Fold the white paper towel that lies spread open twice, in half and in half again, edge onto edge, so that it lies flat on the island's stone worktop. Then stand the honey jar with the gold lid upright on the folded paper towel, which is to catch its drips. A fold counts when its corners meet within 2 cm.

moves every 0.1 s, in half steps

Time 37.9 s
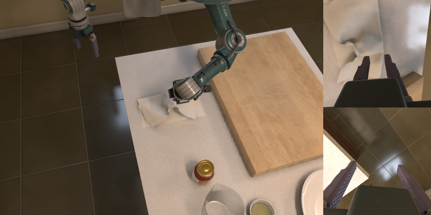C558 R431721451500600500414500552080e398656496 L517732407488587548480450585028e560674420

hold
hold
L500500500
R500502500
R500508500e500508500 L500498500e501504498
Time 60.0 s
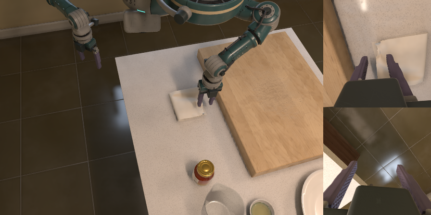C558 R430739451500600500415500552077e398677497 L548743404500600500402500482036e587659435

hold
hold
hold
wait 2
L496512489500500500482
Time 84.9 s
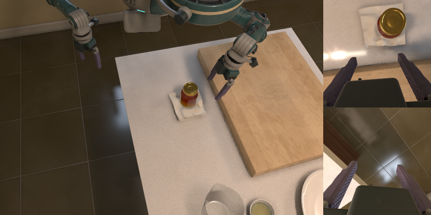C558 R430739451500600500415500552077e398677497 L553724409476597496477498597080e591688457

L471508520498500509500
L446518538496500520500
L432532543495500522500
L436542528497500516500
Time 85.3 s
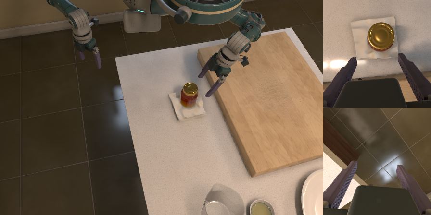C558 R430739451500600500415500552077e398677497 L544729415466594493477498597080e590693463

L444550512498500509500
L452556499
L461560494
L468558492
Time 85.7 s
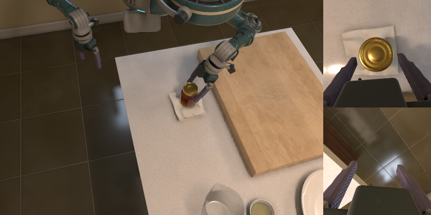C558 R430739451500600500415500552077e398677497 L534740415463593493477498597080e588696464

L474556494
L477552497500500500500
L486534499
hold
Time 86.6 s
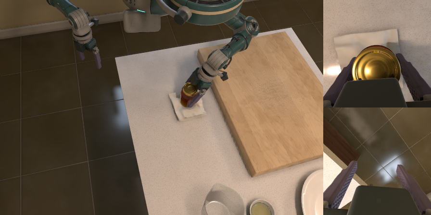C558 R430739451500600500415500552077e398677497 L531748414463593493477498597069e586699462

hold
hold
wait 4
L500498500
L500490500
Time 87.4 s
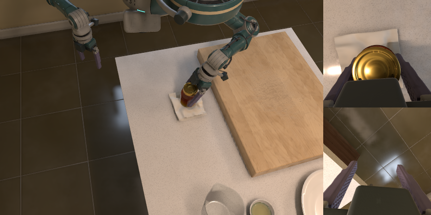C558 R430739451500600500415500552077e398677497 L531748414463593493477498597068e586699462

L500480500
L501466498
L501462498
L501470498
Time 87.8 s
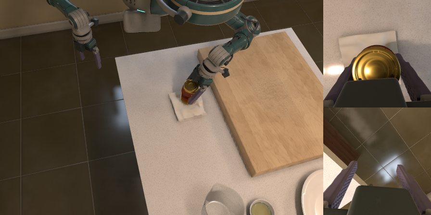C558 R430739451500600500415500552077e398677497 L531743414463593493477498597068e587697461

L500484500
hold
hold
hold
L504496485
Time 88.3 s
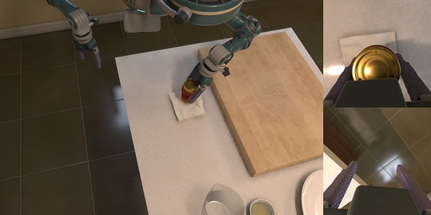C558 R430739451500600500415500552077e398677497 L531742415463593493477498597068e587697461

L510496472
L513498464
L512500469
L508508481
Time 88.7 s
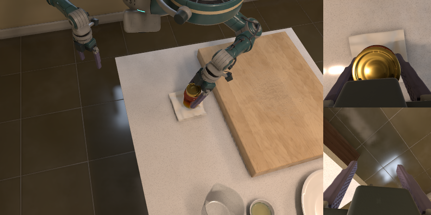C558 R430739451500600500415500552077e398677497 L533742408463593494477498597068e587696457

L506516489
L503522497
L501522498
L500518500
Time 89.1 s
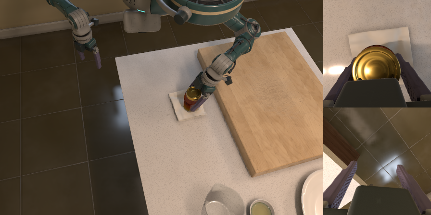C558 R430739451500600500415500552077e398677497 L533747408463593493477498597068e586697457

L501512498
L501506498
hold
hold
hold
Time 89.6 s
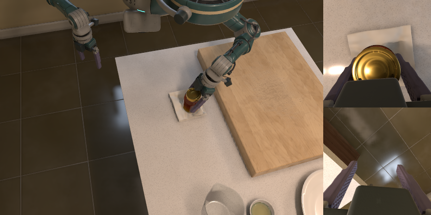C558 R430739451500600500415500552077e398677497 L533748408463593493477498597068e586698458

hold
L500500500500500500514
hold
hold
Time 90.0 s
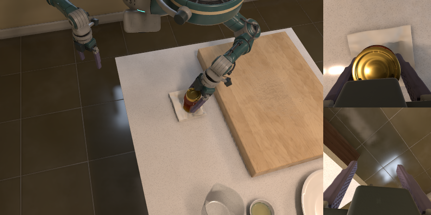C558 R430739451500600500415500552077e398677497 L533748408463593493477498597071e586698458

hold
hold
hold
L504500501501500498500
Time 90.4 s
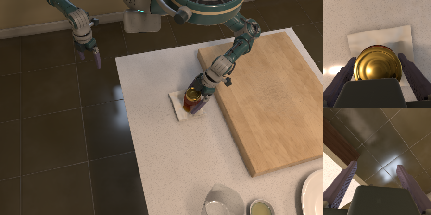C558 R430739451500600500415500552077e398677497 L533748408463593493477498597080e586698458

L520496504502500491500
L541492507502500481500
L552492509504500473500
L552494509505500471500
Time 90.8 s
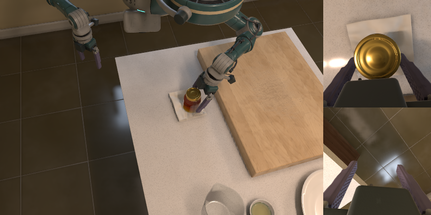C558 R431739451500600500415500552077e398677497 L540747409473596495477499597080e588695457

L543502504507500472500
L532510502505500475500
L518520499504500483500
L508526499
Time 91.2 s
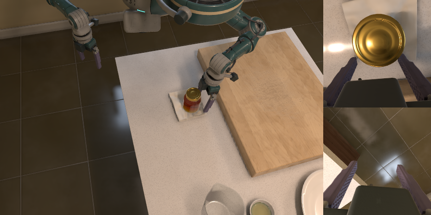C558 R430739451500600500415500552077e398677497 L546749409489599498477499597080e589691453

L503528500
L502526501
L503524500
L503520500
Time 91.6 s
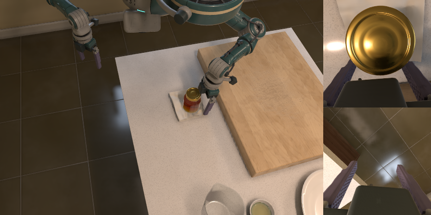C558 R430739451500600500415500552077e398677497 L547754409490599499477499597080e588692453

L503512500
L502500501
L504474501500500503500
L507450501498500506500
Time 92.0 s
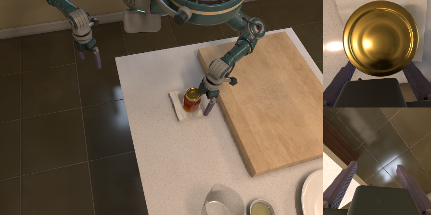C558 R430739451500600500415500552077e398677497 L547754409489599499477499597080e588692454

L513432500498500509500
L514424501498500509500
L517418498500500510500
L520414498498500512500
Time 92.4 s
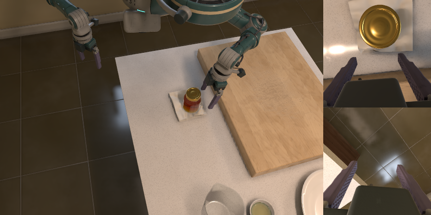C558 R430739451500600500415500552077e398677497 L550739409483599497477499597080e590691457

L521414496498500512500e507486503
L520420498498500512500e511474499
L511446499e510476498
hold
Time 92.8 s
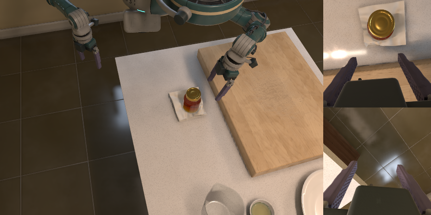C558 R431739451500600500415500552077e398677497 L554725409476597495477499597080e592687458

L500496500
hold
hold
L497522485501502496460
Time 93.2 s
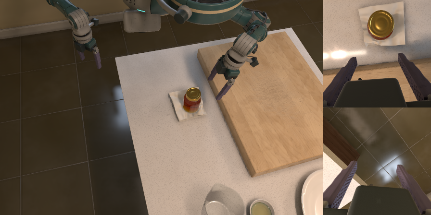C558 R430739451500600500415500552077e398677497 L554724409476597496477499597080e592687457

L494546469502500488460
L490564461503500484460
L489568463503500484500
L487568469501500486460
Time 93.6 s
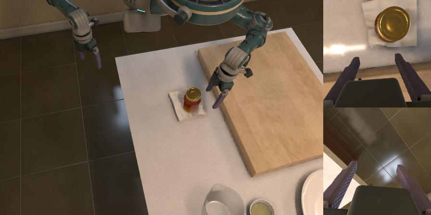C558 R430739451500600500415500552077e398677497 L552735403485599498477498597064e591683450

L486566476501500486460
L485558483500500487460
L487552487500500490460
L491542492499500494463e491470467
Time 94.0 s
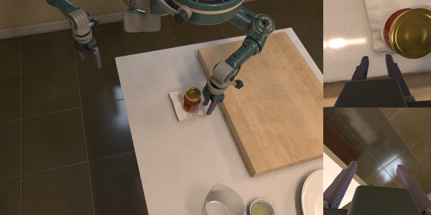C558 R430739451500600500415500552077e398677497 L550747399494600500477499597028e589677441

L497534495e493474477
L501528498e494484485
L505526497e496492492
L505524497
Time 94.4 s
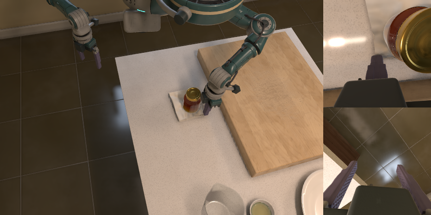C558 R430739451500600500415500552077e398677497 L550753398495600500477499597000e588673437

L504520495
L503512497
L501502498
L502480501499500502500
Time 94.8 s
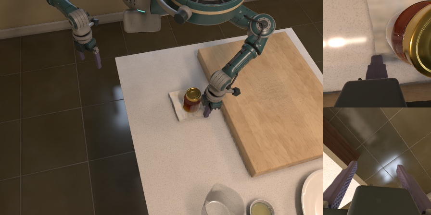C558 R430739451500600500415500552077e398677497 L550756398494600500477499597000e587672435

L503456503499500504530
L508432512498500509500
L512416523498500512540
L516408534497500516540
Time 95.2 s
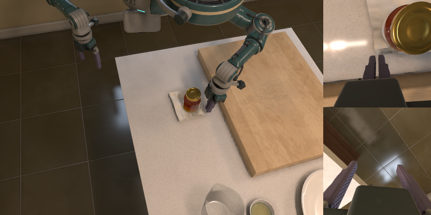C558 R430739451500600500415500552077e398677497 L551746399490599498477499597005e591681446

L516404541498500519540
L512408543498500519540
L507416539499500514540
L503446525499500507540
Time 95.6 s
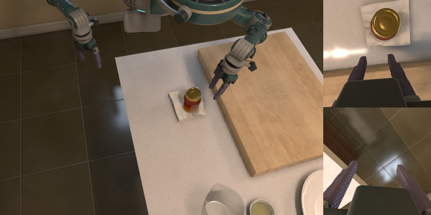C558 R430739451500600500415500552077e398677497 L554726407477597495477499597045e592686456

L500478513500500503535
hold
L500500500
hold
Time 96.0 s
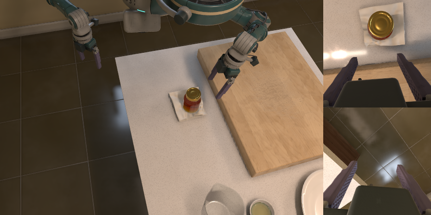C558 R430739451500600500415500552077e398677497 L554723409476597495477499597080e592687457

hold
hold
hold
hold
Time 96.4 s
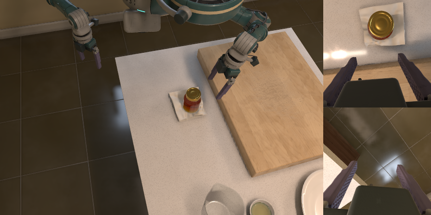C558 R430739451500600500415500552077e398677497 L554723409476597495477499597080e592687457

hold
hold
hold
hold
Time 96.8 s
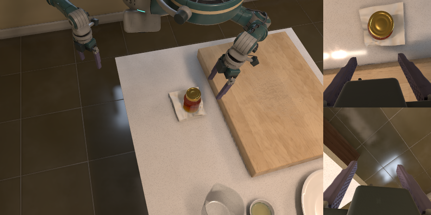C558 R430739451500600500415500552077e398677497 L554723409476597495477499597080e592687457

done
